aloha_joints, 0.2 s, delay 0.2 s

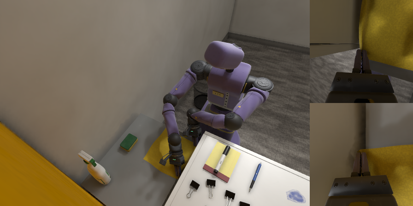R joints 85 22 -87 63 69 -33 47, 585 -32 24, 56 42 -71, 10 -89 -45, 2. L joints 101 -8 -114 93 61 -98 98, 388 -28 25, 47 39 -79, -2 -89 -45, 2. Torso joints 111. Camera 894 130 970, -52 -42 -75, -54 84 -9
[1.754, -0.131, -1.988, 1.624, 1.057, -1.712, 1.713, 0.03, 1.489, 0.391, -1.512, 1.096, 1.211, -0.577, 0.827, 0.03, 0.111]

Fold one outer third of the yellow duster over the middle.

[1.827, -0.114, -1.912, 1.667, 1.120, -1.681, 1.704, 0.00, 1.566, 0.457, -1.527, 1.179, 1.253, -0.667, 0.850, 0.00, 0.110]
